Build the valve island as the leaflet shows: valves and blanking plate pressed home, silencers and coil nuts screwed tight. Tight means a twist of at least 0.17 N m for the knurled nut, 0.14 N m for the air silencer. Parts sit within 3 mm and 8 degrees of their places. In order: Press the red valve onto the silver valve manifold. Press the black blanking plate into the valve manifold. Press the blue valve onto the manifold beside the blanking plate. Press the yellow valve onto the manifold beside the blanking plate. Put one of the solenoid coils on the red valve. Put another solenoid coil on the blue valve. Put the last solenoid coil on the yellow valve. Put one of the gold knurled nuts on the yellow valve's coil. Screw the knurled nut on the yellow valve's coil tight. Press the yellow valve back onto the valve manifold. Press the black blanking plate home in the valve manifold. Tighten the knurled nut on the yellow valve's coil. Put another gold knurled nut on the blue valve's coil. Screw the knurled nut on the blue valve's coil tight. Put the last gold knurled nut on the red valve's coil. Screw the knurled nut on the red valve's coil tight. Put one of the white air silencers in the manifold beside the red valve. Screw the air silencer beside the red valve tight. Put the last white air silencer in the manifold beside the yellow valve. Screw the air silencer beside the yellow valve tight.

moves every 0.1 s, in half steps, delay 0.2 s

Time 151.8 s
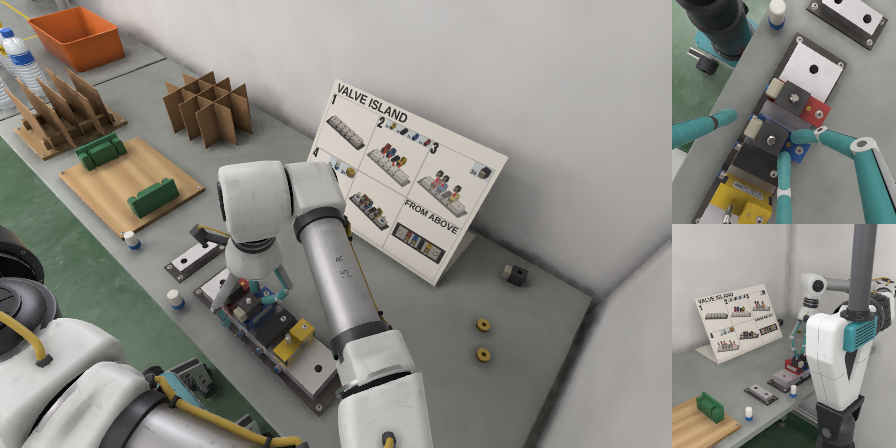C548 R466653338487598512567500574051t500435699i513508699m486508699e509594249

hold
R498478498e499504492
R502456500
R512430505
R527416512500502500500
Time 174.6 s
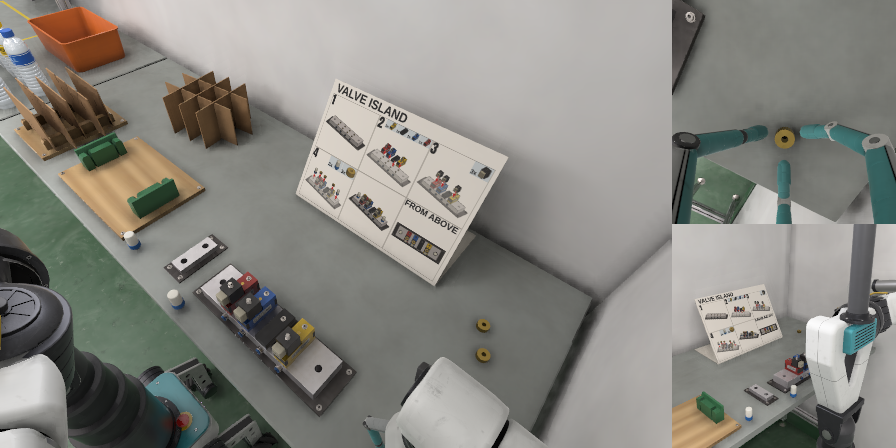C548 R526669274500600500574500433042t500473699i524514700m477514700e471576206

R498510500
hold
R498504500
hold
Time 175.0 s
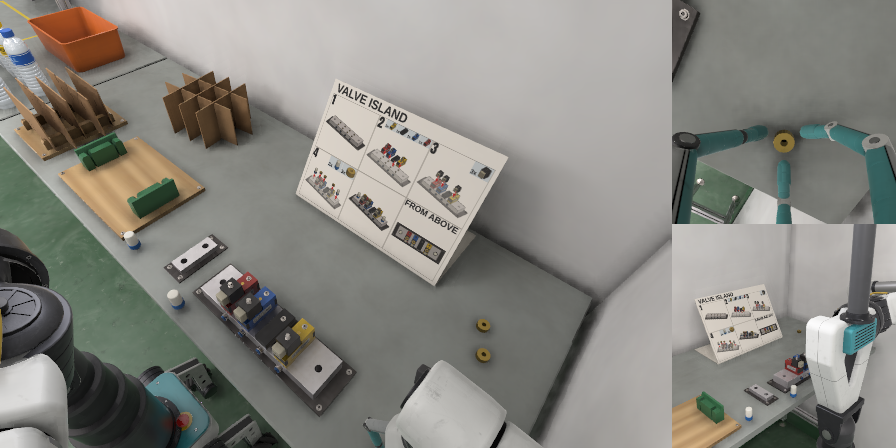C548 R526671274500600499574500433042t500473699i524514700m477514700e472576207

R498502500
hold
R496500498
R496500498
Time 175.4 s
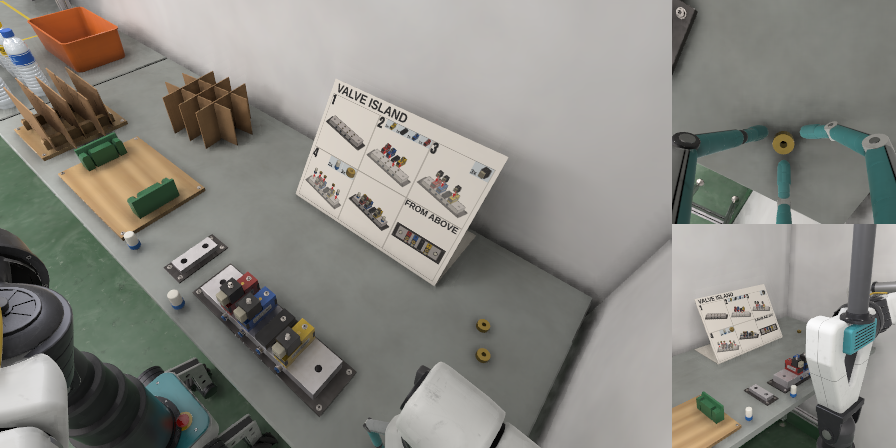C548 R527672274500600500574500433042t500473699i524514700m477514700e472576207

R496500500
R496500502
R498500502
R498502500
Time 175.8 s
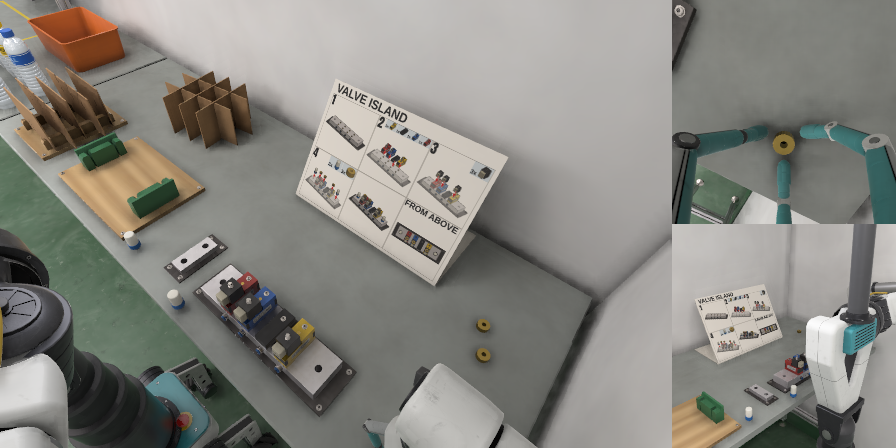C548 R526672274500600500574500433042t500473699i524514700m477514700e472576207

hold
R496500500
R498498500
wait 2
R496498500
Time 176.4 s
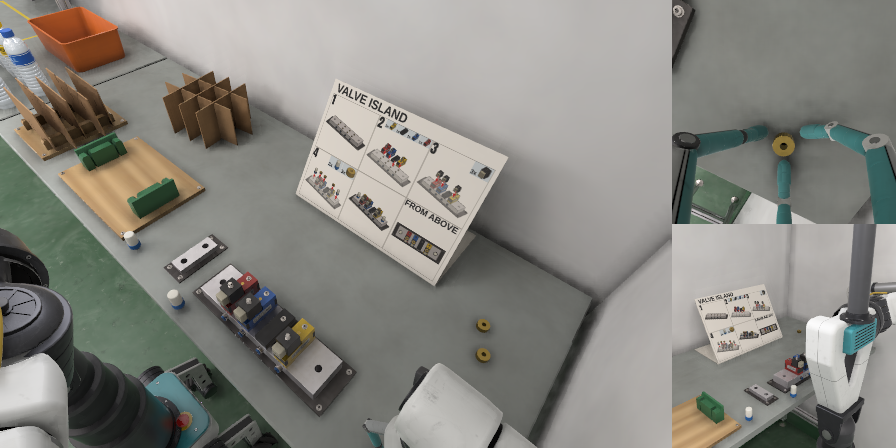C548 R527673274500600500574500433042t500473699i524514700m477514700e472576207

hold
hold
R496496500
hold
Ri500499500
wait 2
Rt500505500i495498500m505497500
hold
Rt500505500i495498500m505497500
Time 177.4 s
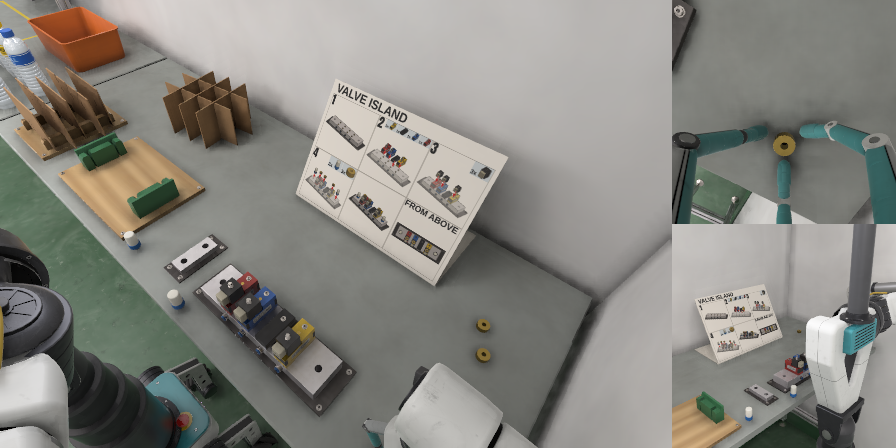C548 R526673274500600500574500433039t500474699i523513700m478513700e472576207

Rt500505500i495497500m505497500
Rt500505500i495497500m505497500
Rt500505500i495497500m505497500
Rt500505500i495497500m505497500
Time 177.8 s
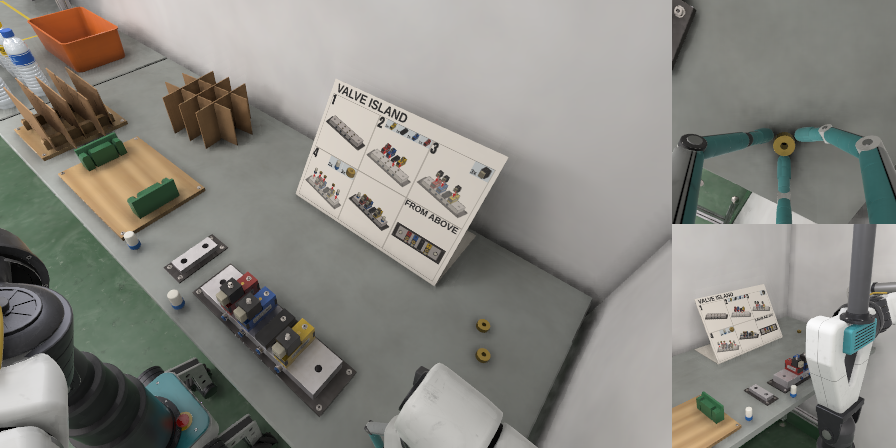C548 R526673274500600500574500433024t500482699i516509700m484509700e472576207

Rt500503499i496497498m505497498
Rt500506497i491494496m510494496
Rt500510496i486492494m515491494
Rt500511496i485493494
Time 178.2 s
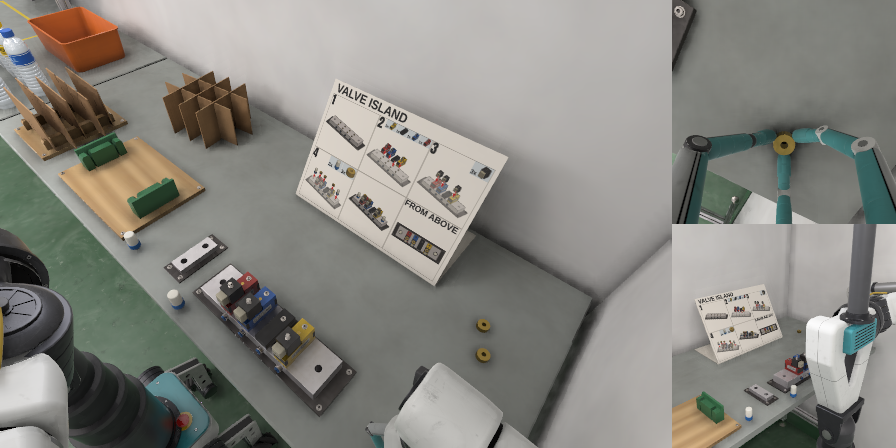C548 R526673274500600500574500433021t500483699i515508700m486508700e472576207

hold
Rt500510497i486493495
Rm514492494
hold
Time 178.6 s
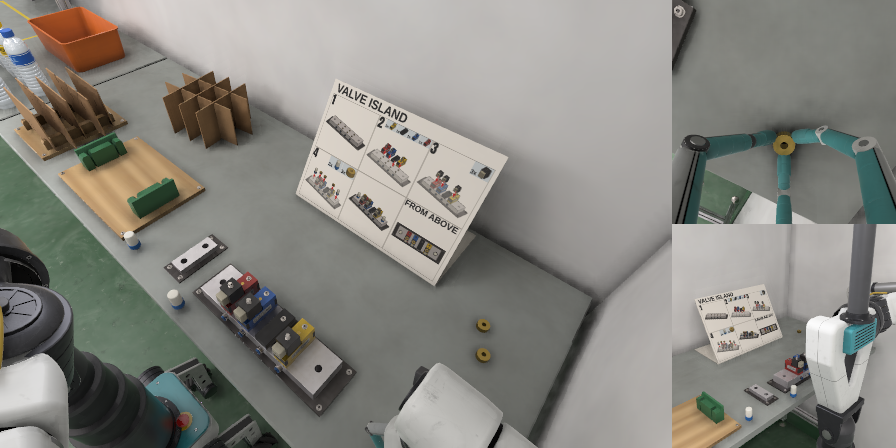C548 R526673274500600500574500433019t500484699i514508699m486508700e472576207

hold
hold
hold
R498482500
R496468500
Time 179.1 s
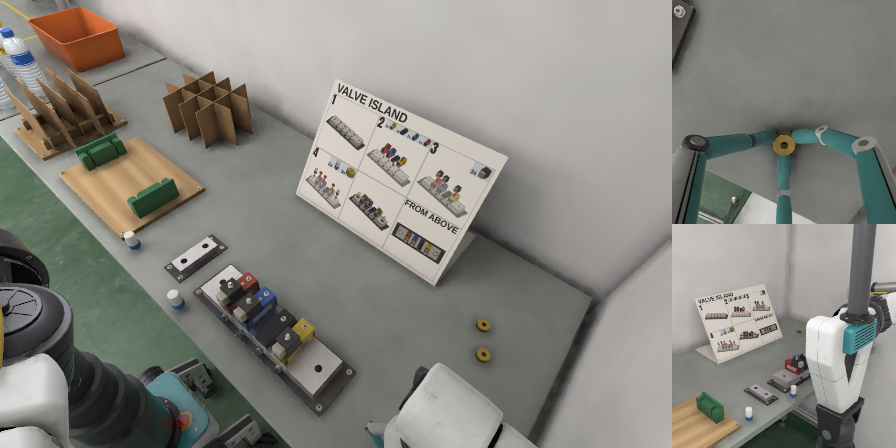C548 R526673274500600500574500433019t500484699i514508699m486508699e472576207

R490450505500504500500
R481440512500508500500
R472438523500512500500
R465442531500514500500
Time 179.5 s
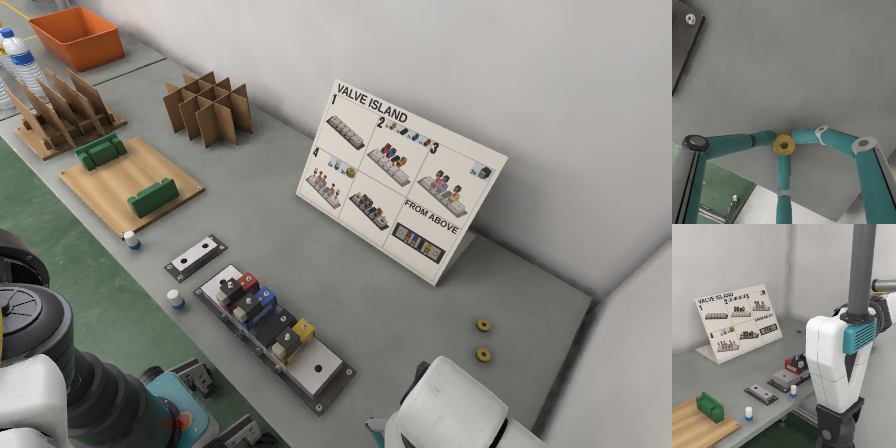C548 R525666275500600500573500432019t500484699i514508699m486508699e471575206

R461448538500514500500
R460454542500514500500
R458458544500514500500e513510507
R456460544500514500500
